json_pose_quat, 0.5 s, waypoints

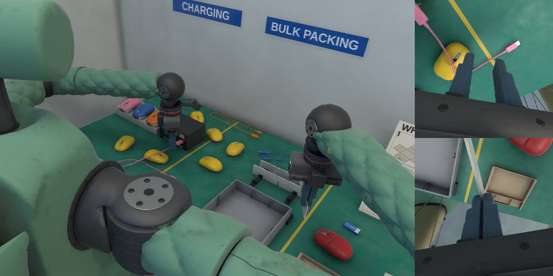R 381 -488 200, 0 0 -100, 21 -98 0, 1. L 584 -38 111, 2 -1 -100, -90 -44 -2, 26. Base. Camera -251 -452 750, 79 27 -55, 35 -93 4
{"right": {"position": [0.381, -0.488, 0.200], "rotation": [0.002, -0.994, -0.106, -0.001], "gripper": 0.001}, "left": {"position": [0.584, -0.038, 0.111], "rotation": [0.004, -0.850, 0.527, -0.011], "gripper": 0.026}, "base": [0.000, 0.000, 0.000]}

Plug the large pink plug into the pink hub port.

{"right": {"gripper": 0.000}, "left": {"position": [0.535, -0.052, 0.078], "rotation": [0.004, -0.729, 0.684, -0.007]}}
